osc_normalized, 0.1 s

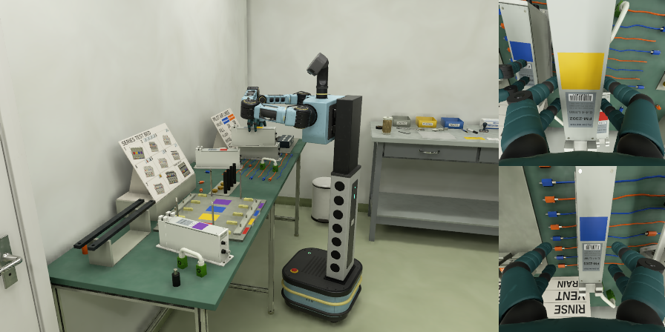R 520 -139 168, 0 0 -100, -24 97 0, 81, tips 19 -49 131, 19 49 131, -19 49 131, -19 -49 131. L 474 27 235, 0 0 -100, -34 94 0, 51, tips 19 32 130, 19 -35 131, -19 -35 131, -19 32 131. Base. Camera -706 2049 725, 49 -82 -30, -86 -51 -1

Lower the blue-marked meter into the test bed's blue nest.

[0.000, 0.005, 0.000, 0.000, 0.000, 0.000, -0.46, 0.000, 0.000, 0.000, 0.000, 0.000, 0.000, 0.000, 0.000, 0.000, 0.000, 0.000, 0.000, 0.003, 0.139, -0.001, 0.000, 0.000, 0.000, 0.35, 0.000, 0.000, 0.000, 0.000, 0.000, 0.000, 0.000, 0.000, 0.000, 0.000, 0.000, 0.000, 0.000, 0.000, 0.000]
